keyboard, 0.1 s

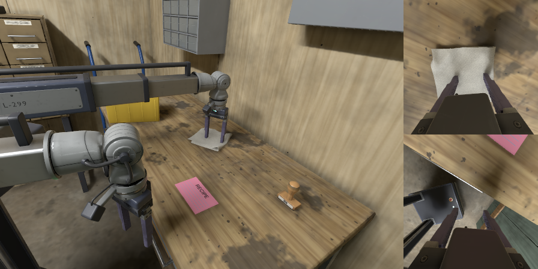R -123 441 308, 1 100 0, 84 0 -55, 60. L 79 441 761, 0 100 0, 89 0 -46, 60. Camera 1356, 3 49 87, 100 -6 0

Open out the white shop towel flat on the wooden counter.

L> e5
